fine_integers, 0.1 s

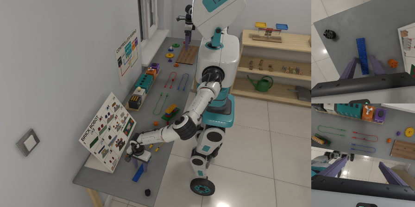R 270 -410 1096, 0 0 -100, 0 -100 0, 128. L 371 522 755, 0 0 -100, 98 -20 0, 52. Base. Camera 66 1166 1897, 22 -71 -67, -96 -27 -3
26993,-40996,109551,-31396,-5,-5,12800,37059,52156,75481,-24260,-19901,17,5165,0,0,0

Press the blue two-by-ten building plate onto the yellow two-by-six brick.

26988,-40998,109550,-31396,-4,-6,12800,37058,52155,74481,-24267,-19894,-12,5165,5,-7,-1
